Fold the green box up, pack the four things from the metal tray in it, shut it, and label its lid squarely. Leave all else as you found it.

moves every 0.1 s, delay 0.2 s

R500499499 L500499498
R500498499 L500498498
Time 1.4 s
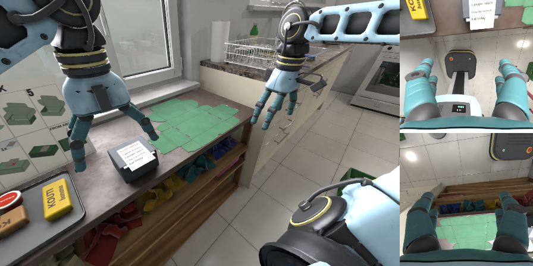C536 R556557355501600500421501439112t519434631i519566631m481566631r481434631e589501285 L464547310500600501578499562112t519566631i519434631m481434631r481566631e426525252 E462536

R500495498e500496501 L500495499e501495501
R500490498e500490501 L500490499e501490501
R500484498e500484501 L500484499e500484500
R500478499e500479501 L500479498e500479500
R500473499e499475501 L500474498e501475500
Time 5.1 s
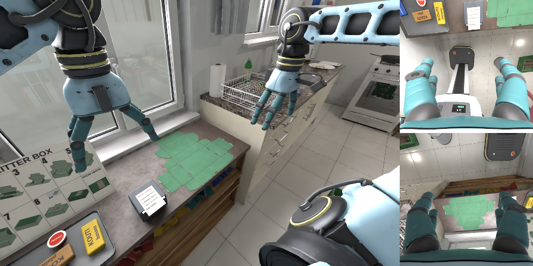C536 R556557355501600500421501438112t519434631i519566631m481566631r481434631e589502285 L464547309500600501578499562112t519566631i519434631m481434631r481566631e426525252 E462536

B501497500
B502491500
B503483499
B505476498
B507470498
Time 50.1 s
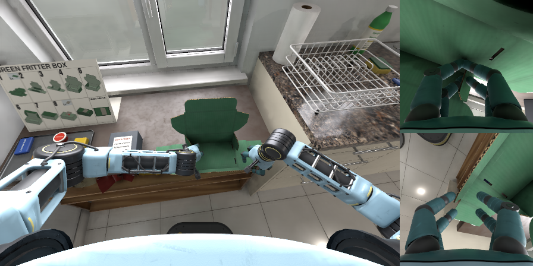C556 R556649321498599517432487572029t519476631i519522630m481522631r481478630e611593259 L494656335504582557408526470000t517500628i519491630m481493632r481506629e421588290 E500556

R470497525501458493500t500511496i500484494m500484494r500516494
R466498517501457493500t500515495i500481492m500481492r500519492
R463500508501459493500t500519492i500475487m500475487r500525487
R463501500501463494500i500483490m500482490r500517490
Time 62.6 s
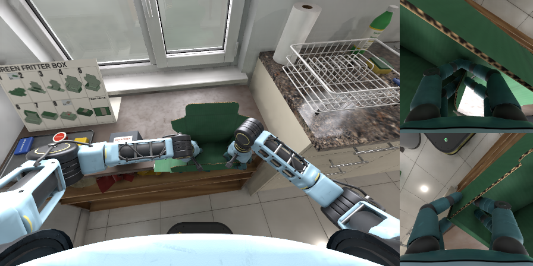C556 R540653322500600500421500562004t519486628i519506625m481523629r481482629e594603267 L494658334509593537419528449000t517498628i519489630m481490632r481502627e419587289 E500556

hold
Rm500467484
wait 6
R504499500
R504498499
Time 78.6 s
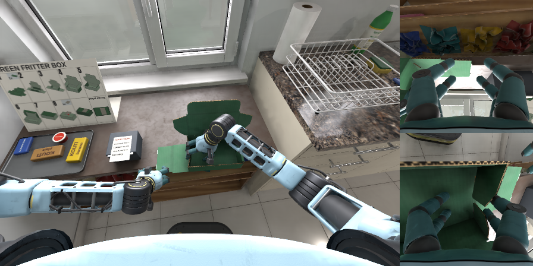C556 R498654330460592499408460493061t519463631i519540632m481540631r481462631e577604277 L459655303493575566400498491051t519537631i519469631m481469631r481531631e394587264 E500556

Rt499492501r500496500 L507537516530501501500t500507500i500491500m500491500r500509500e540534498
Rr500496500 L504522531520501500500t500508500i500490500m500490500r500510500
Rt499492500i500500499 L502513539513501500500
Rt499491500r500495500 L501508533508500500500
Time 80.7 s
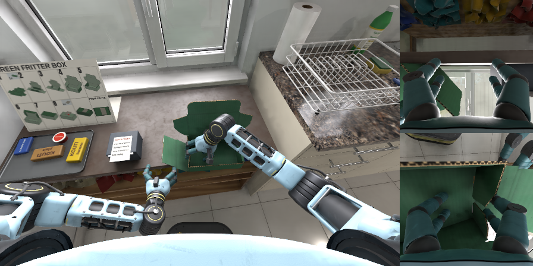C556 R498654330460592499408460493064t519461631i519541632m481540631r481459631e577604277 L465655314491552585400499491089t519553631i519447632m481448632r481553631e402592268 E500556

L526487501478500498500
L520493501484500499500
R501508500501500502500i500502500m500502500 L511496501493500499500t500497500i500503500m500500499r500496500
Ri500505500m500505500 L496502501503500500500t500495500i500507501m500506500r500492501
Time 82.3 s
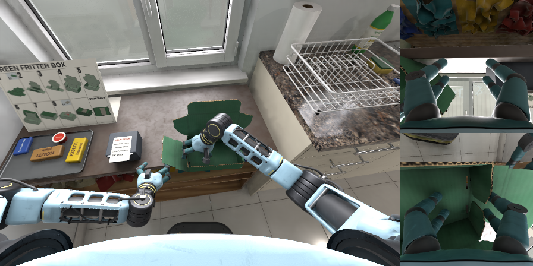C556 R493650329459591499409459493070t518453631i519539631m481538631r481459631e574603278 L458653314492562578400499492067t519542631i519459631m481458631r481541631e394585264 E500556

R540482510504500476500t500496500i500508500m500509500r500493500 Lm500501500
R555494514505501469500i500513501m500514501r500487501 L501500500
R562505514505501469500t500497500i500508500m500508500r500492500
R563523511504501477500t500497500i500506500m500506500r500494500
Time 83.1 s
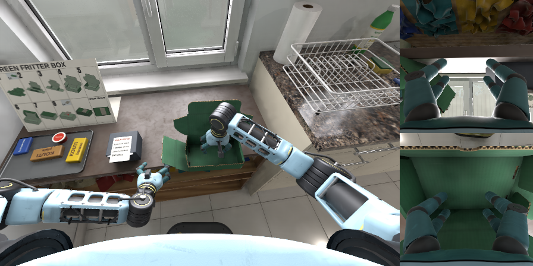C556 R522651335499600507400500493066t518459631i519541631m481541631r481459631e584597282 L458653314492562578400499491067t519542631i519458631m481458631r481542631e394585265 E500556

R501501499
hold
hold
hold
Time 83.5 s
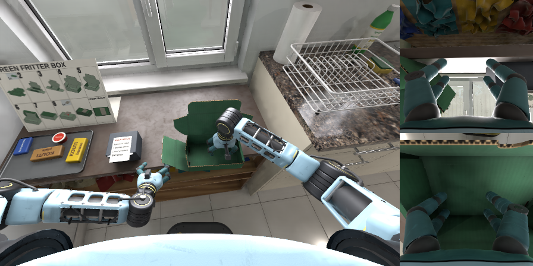C556 R525654336501600507400501492067t518458631i519542631m481542631r481458631e584597281 L458653314492562578400498491067t519542631i519458631m481458631r481542631e394585265 E500556

hold
hold
L500500498
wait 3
R501506500
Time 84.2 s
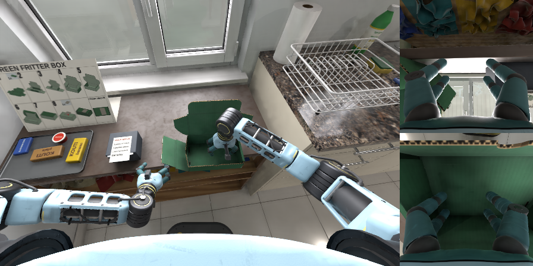C556 R525654336501600507400501492067t518458631i519542631m481542631r481458631e584597281 L458653313492562578400498491067t519542631i519458631m481458631r481542631e394585265 E500556

R502512501
R502516501
R502515500 L502498500500500499500t500501500i500498500m500498500r500502500
R501510499 L510490504497500492500
L519482509493501485500t500502500
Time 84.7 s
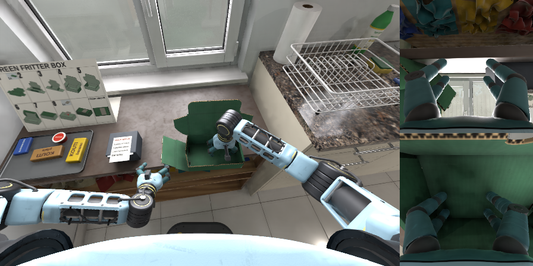C556 R526658336501600507400501492067t518458631i519542631m481542631r481458631e584598281 L458653313492562578400498491067t519542631i519458631m481458631r481542631e394585265 E500556

L525478513489502479500m500498500
Ri500501501 L528477514486503476500m500498500
L529477513484505474500
L530477513483506472500t500499500i500502500m500501500r500498500
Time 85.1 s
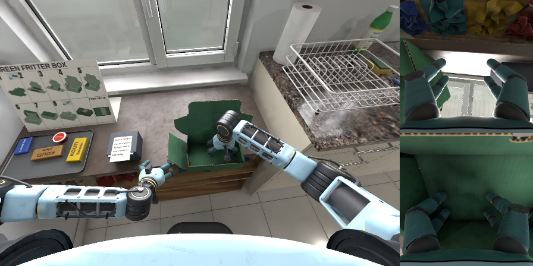C556 R526658337501600507400501492068t518458631i519541630m481542631r481458631e583598282 L464648317505569573402515492071t519544631i519457631m481457631r481543631e391581266 E500556

L530481513483508471500i500501500m500501500r500499500
Rt501501501 L530486514484510471500m500500499
Ri500502502 L530492515485511472500t500496500i500506500m500506500r500493500
L530497516487511475500t500491500i500511500m500512500r500487500e504488518
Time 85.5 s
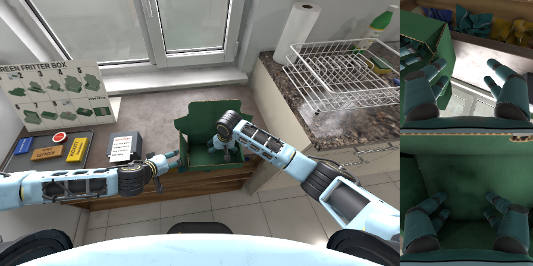C556 R526658337501600506400501492067t518458631i519541630m481542631r481458631e583598282 L475642321533576557411544493068t519543631i519459631m481457631r481542631e388574267 E500556

L531501516487510481500t500485499i500520498m500522498r500478498e512489528
R502508499501501500500t500501501 L530503517488510489500t500484498i500517497m500522496r500478496
L529507516488509502500t500501500i500490501m500498500r500504500
Ri500503501 L526510514489508514500t500505501i500483503m500491501r500510501
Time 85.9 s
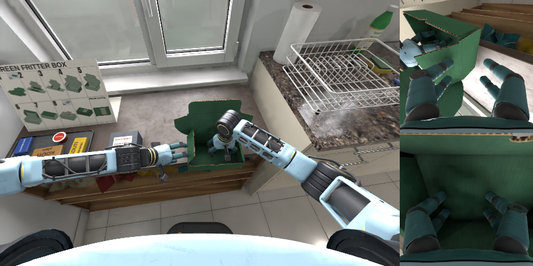C556 R526657337500600506400501492067t519457631i519541631m481542631r481458631e584598282 L484641325557571541424565494045t519535631i519473630m481467631r481532631e390571272 E500556

L521513511490506525500i500478504m500489502
Rt500502500 L515514507491504531500t499500500i500486502m500497501r500503501
L509516505492502534500t500498500
L504517503493501535500t500495500i500503500m500505500r500495500e554493535
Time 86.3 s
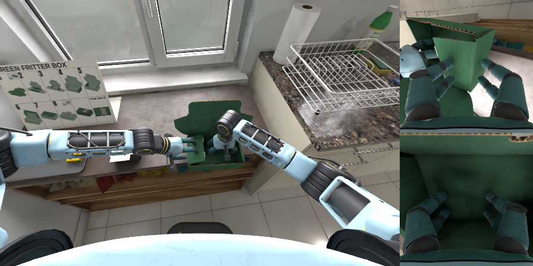C556 R526658337500600506400501492067t519458632i519541632m481542631r481458631e583598282 L493645330550583524416553493053t519534631i519464631m481467631r481533631e404566291 E500556

L499520502494501535500t500495500i500511500m500505500r500495500e559495531
L495520501495501534500t500495500i500499500m500501500r500495500
Ri500502500 L494516501497500525500t500498500i500500499m500501500r500498500
Lt500495499i500507499m500509498r500492498
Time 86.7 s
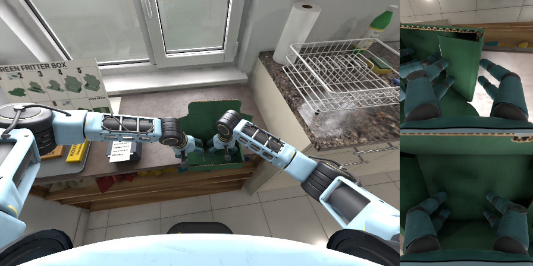C556 R526658337500600506400501492067t519459631i519542631m481542631r481458631e583598282 L494650331520597516403521492050t519530631i519463631m481470631r481530631e417564300 E500556

Rt500500501
Lt500495499i500510499m500511498r500492498
Rt500499500 Lt500495499i500508499m500510498r500494499
Rt500499500 Lm500509499r500495500
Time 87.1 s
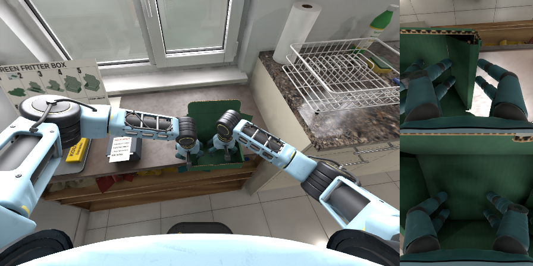C556 R526658337501600506400501492067t519459631i519543631m481542631r481458631e583598282 L492654331499599514400500492039t519524630i519469631m481473630r481522630e427564303 E500556

Lt500503501i500500501m500499501r500505502
Ri500501501 Li500502501r500507502
Rt500499501 Lt500498501i500499501m500498501r500504501
L498502500t500496500i500499500
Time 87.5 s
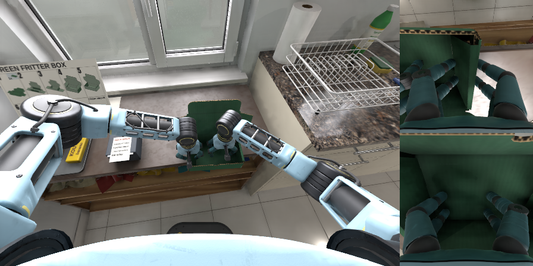C556 R526658337501600506400501492068t519459631i519542631m481542631r481458631e583598282 L492654331498599514400499492033t519522630i519473631m481476631r481520630e427564303 E500556

Rt500499501 L497503501r500500501
L496504501t500496500r500501500
L496504501t500496500r500501500
L497503501t500496500
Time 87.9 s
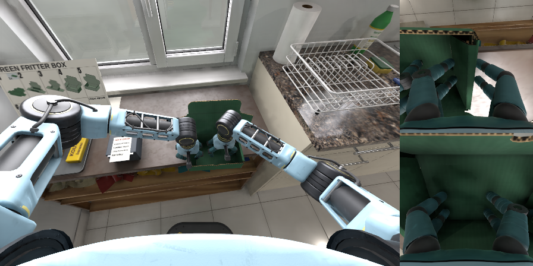C556 R526658337501600506400501492067t519458631i519542631m481542631r481458631e583598282 L491654331498599514400500492032t519520631i519472631m481474631r481524631e427565303 E500556

Lt500496500
Lt500496500
Rt500499500 Lt500496500
Lt500496500
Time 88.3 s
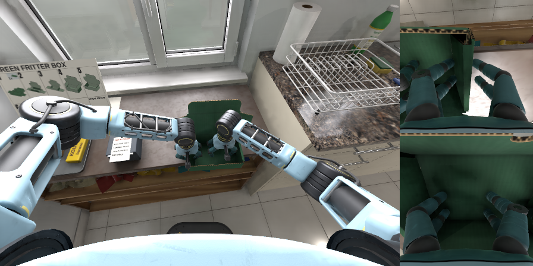C556 R526658337501600506400501492067t519458631i519542631m481542631r481458631e583598282 L490655331498599514400500492028t519516631i519471631m481474631r481524631e426565303 E500556

Lt500496500
Lt500497499i500507499m500508498r500493499
Lt500489494i500522494m500523492r500479493
Lt500481489i500534486m500535484r500468485
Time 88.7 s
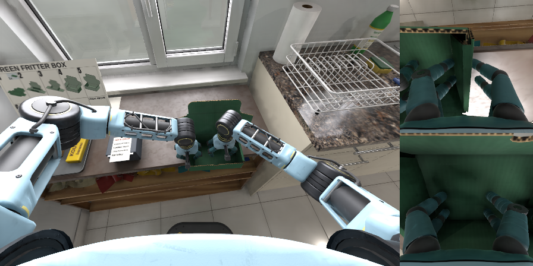C556 R526658337500600506400501492067t519458631i519542631m481542631r481458631e583598282 L490655331498599514400500492023t519511631i519472631m481474631r481524631e426565303 E500556

Rt500498501 Lt500479487i500532485m500533483r500470483
Li500525488m500527486r500480489
Lt500479489i500521490m500521490r500481490
L502498500i500521489
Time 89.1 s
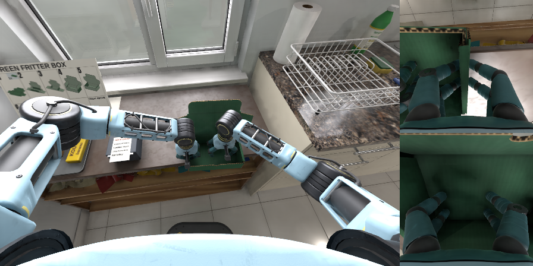C556 R526658337500600506400501492067t519458631i519541631m481542631r481458631e584598281 L490656331498599514400499492003t519507628i519488627m481488627r481508626e426565303 E500556

Rt500499500
Ri500503500
Rt501500500
hold
Li500522488r500481489
Rt500500501i500504501
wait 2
L503497500t500486493i500515493m500515494r500487493
L504493499499500499500t500497499i500504499m500503499r500497499
L504475499497500493500t500501500i500499500m500498500r500501500
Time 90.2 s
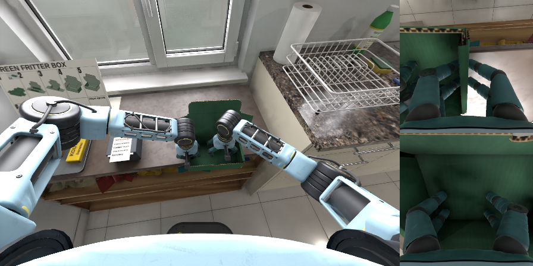C556 R526658337501600506400501492068t519458631i519542631m481542631r481458631e584598282 L490655331498599514400499492003t519507629i519488627m481487628r481507627e426565303 E500556

L505457499495500486500m500499500
Ri500504501 L507450500494501477500t500501499i500497500m500497500r500501499
L511455500494502469500t500497499i500499500m500499500r500498499
L519470501496502464500t500500498i500497500m500498500r500501499
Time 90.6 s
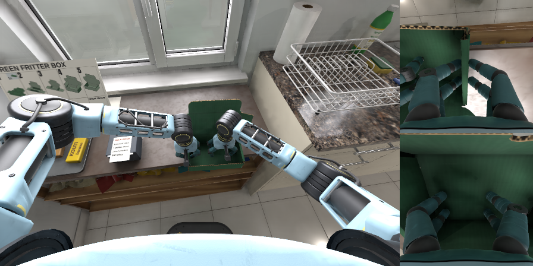C556 R526658337501600506400501492068t519458631i519542631m481542631r481458631e583598281 L491647331508599510401508492009t519512631i519487628m481486629r481511628e418561301 E500556

L524486502498502464500t500502499i500500501m500499500r500502500e472515480
Rt500500499 L518500503500501474500t500508501i500498502m500498501r500506502
L509508503t500508502i500497503m500497502r500507503
L503510501i500496502m500496502r500507503
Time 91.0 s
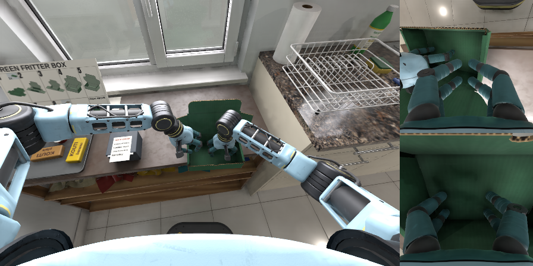C556 R526657337501600506400501492068t519458631i519542631m481542631r481458631e583598282 L498637331545589505411545493012t519513629i519485628m481484629r481512627e408564294 E500556

L501511500500500498500i500496501r500505502
L501509500t500502500i500497501r500503501
Rt500500501 L500508500m500498501r500502501
L500505499
